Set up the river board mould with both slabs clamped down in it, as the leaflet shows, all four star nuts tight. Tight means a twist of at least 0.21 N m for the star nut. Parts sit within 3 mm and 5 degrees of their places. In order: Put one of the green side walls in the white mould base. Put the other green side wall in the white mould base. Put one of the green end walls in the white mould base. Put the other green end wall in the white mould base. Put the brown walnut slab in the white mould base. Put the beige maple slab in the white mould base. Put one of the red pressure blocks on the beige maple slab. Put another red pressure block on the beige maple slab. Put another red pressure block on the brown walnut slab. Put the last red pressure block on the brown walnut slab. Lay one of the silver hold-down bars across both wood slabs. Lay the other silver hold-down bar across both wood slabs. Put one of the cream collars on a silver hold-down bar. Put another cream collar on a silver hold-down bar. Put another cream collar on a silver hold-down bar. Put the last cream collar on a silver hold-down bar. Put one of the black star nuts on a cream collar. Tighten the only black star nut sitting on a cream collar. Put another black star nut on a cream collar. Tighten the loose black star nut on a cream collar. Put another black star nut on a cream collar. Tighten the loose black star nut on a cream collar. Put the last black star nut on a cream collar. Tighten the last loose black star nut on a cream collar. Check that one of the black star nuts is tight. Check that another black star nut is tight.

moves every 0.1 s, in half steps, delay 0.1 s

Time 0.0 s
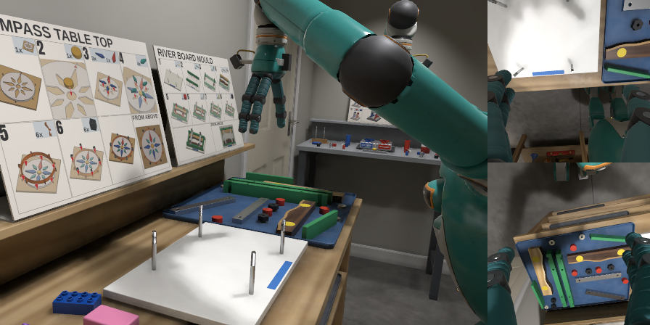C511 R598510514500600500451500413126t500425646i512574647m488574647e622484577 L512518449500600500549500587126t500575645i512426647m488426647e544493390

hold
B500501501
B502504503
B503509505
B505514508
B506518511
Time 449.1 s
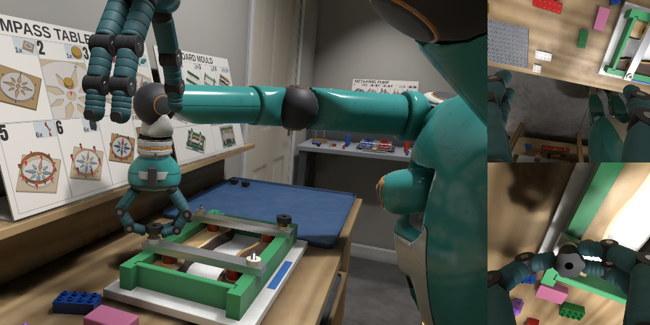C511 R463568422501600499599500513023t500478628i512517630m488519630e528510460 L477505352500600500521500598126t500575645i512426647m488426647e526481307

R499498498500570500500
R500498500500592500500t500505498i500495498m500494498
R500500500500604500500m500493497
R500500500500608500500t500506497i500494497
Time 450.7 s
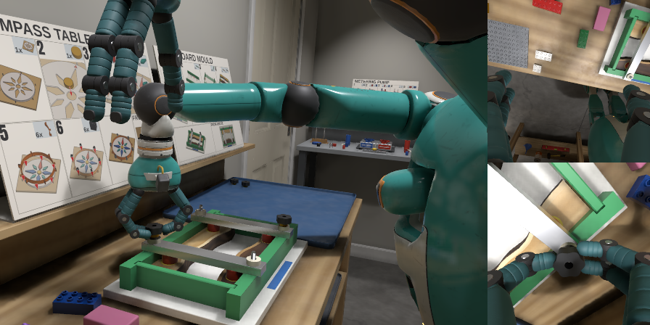C511 R464568421500600500405500468022t500478629i512516630m488519630e528508459 L477505351500600500521500598126t500575645i512426647m488426647e526481307

R498500505500608500500e502494499
R500500504500608500500
R500498504500608500500
R500498504499608498500
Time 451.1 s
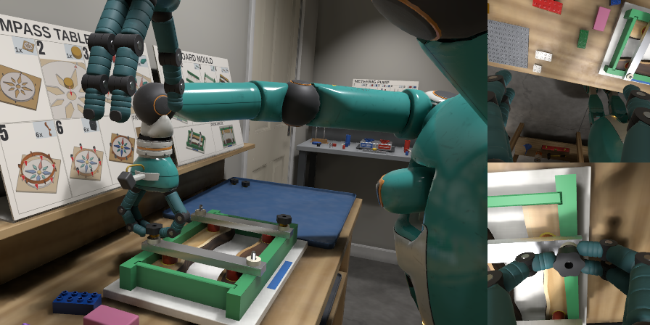C511 R463568421500600500411500546022t500478629i512516630m488519630e528508459 L477505351500600500521500598126t500575645i512426647m488426647e526481307

R502498504499608498500
R502500504502608499500
R502500504502606499500e500492500
R501498502500608500500
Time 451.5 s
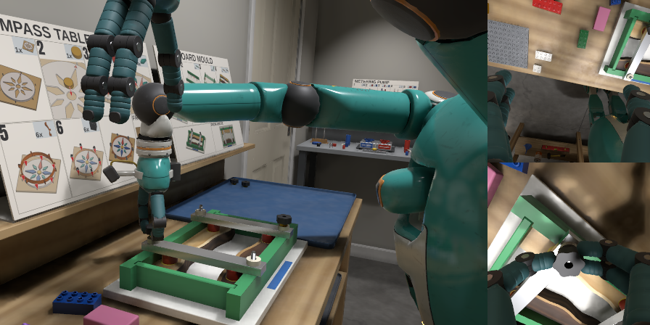C511 R463568422500600500473500596022t500478629i512516630m488519630e528508458 L476505352500600500521500598126t500575645i512426647m488426647e526481307

R503498501500594500500
R503498501500572500500
R503498501500544500500
R503498501500518500500i500496499
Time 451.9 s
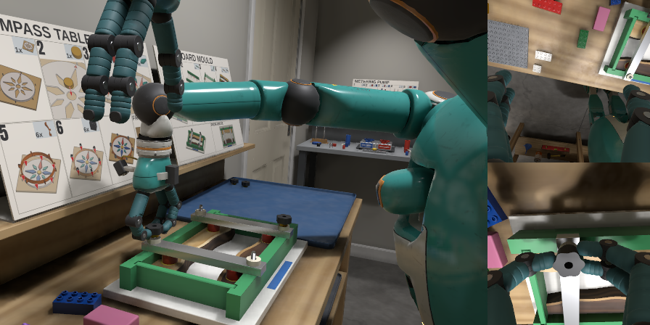C511 R463568422500600500541500591022t500478629i512516630m488519630e528507459 L476505352500600500521500598126t500575645i512426647m488426647e526481307

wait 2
Rt500504498i500497499m500496498
Rt500501500i500499500m500499500
Rt500499500i500501500m500501500
Rt500498500i500503500m500503500
R502500499t500497499i500504499m500504499
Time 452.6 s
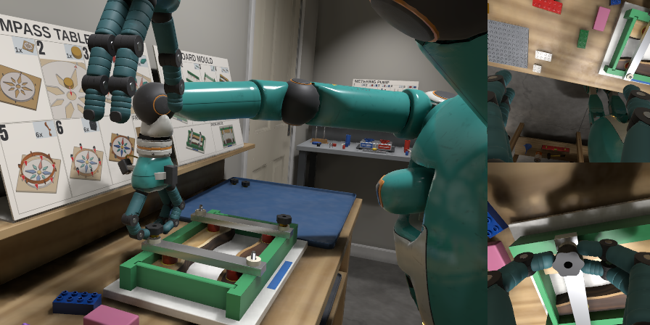C511 R463568422500600500548500588025t500477630i512517631m488520631e528507459 L477505352500600500521500598126t500575645i512426647m488426647e526481307

Rt500495499i500508499m500506499
Rt500493501i500510500m500506500
Rt500497500i500508500
Ri500504500
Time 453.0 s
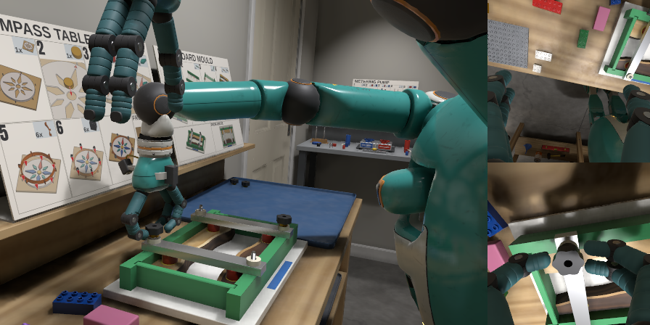C511 R463568422500600500548500588038t500471630i512525631m488525630e528507459 L477505352500600500521500598126t500575645i512426647m488426647e526481307

Rt500501500
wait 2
R500500500500498500500
R500500500500490500500
R500502500500478500500
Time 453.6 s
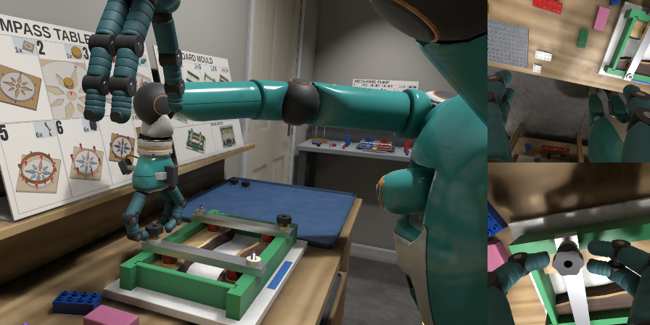C511 R463568422500600500547500588039t500471630i512527631m488527630e528507459 L477505352500600500521500598126t500575645i512426647m488426647e526481307

R500502500500462500500
R499500498500442500500
R499500498500420500500
R500500500500404500500e501496497
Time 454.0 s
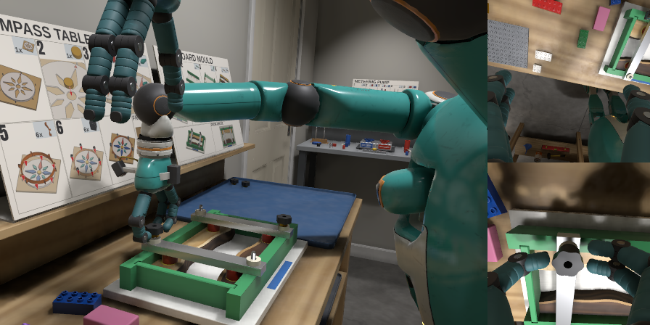C511 R463568422500600500520500598039t500471630i512527631m488527630e528508459 L477505352500600500521500598126t500575645i512426647m488426647e526481307

R500500500500398500500
R500498500500394500500
R500500500500394500500
R500498500500394500500
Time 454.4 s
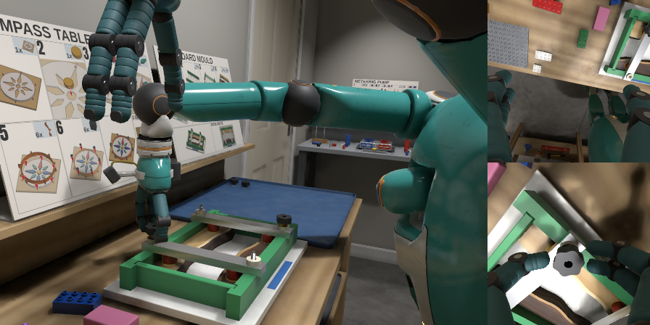C511 R463568422500600500446500584039t500471630i512527631m488527630e528508458 L477505352500600500521500598126t500575645i512426647m488426647e526481307

R500500500500396500500
R500500500498396501500e501496502
R500500500500396500500
R501500502500394500500
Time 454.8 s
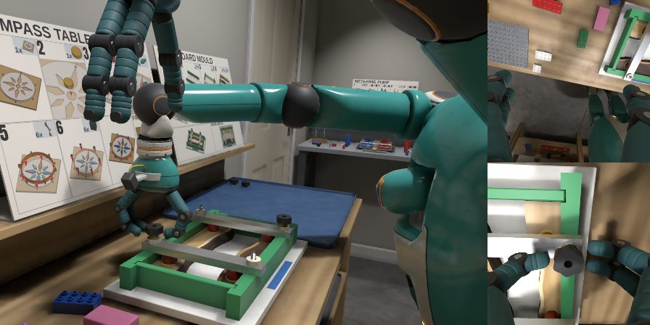C511 R463568422500600500402500520039t500471630i512527631m488527630e528508459 L477505352500600500521500598126t500575645i512426647m488426647e526481307

R502504499499394498500
R498500501500396500500
R500500500500396500500
R500500500500396500500e498496505
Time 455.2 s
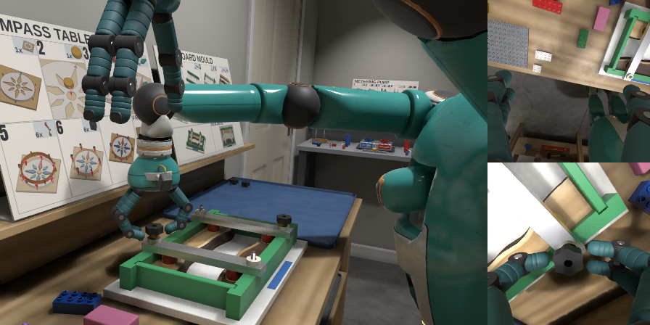C511 R463568422500600500418500443039t500471630i512527631m488527630e529509458 L476505352500600500521500598126t500575645i512426647m488426647e526481307

R500500500500394500500
R501500502500396500500
R500496500498396501500
R500500500500394500500
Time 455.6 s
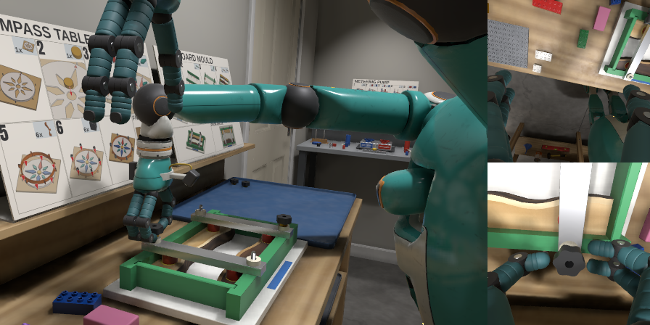C511 R463568422500600500484500401039t500471630i512527631m488527630e528509460 L477505352500600500521500598126t500575645i512426647m488426647e526482307

R500502500500396500500e502498495
R500502500500396500500
R500500500500396500500
R502502499500396500500
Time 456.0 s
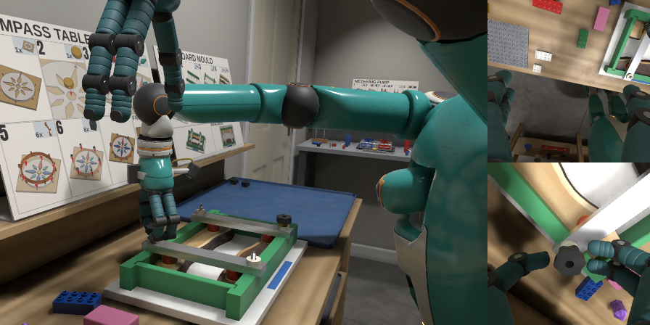C511 R463568422500600500560500420039t500471630i512527631m488527630e528509459 L477505352500600500521500598126t500575645i512426647m488426647e526481307

R500500500500396500500
R498498501500400500500
R500500500500418500500
R500500500500444500500
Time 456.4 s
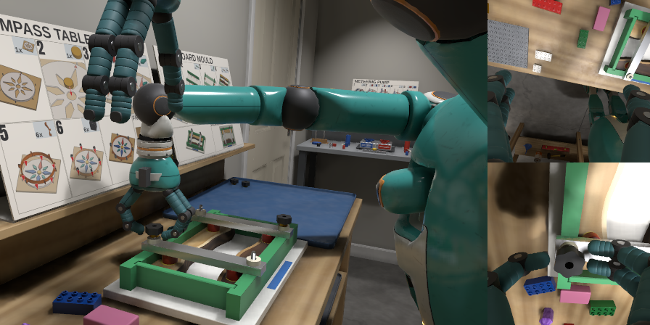C511 R463568422501600500599499487039t500471630i512527631m488527630e528510459 L477505352500600500521500598126t500575645i512426647m488426647e526481307

R500500500500472500500
R500500500500492500500e501492502
R500500500
hold
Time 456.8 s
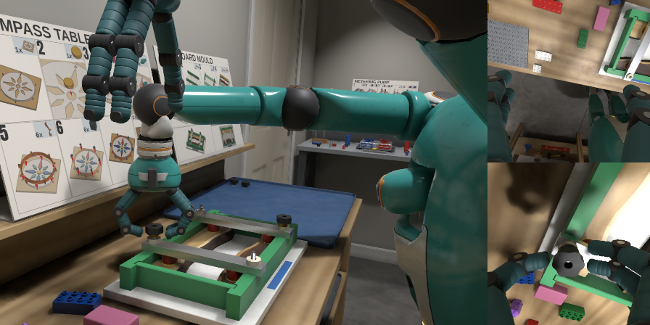C511 R463569422501600500599499513039t500471630i512527631m488527630e528510459 L477505352500600500521500598126t500575645i512426647m488426647e526481307

hold
Rt500506500i500495500m500495500
hold
Ri500495500
Ri500495500m500495500
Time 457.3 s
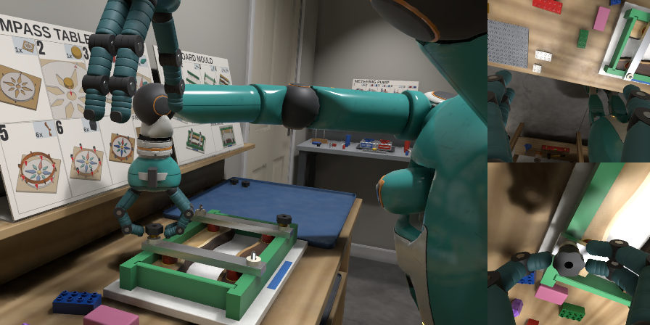C511 R463568422501600500599499513032t500475630i512525631m488524630e528509459 L477505352500600500521500598126t500575645i512426647m488426647e526481307

Rt500497500i500495500m500495500
Ri500495500m500495500
Ri500495500m500495500
Ri500495500m500501500
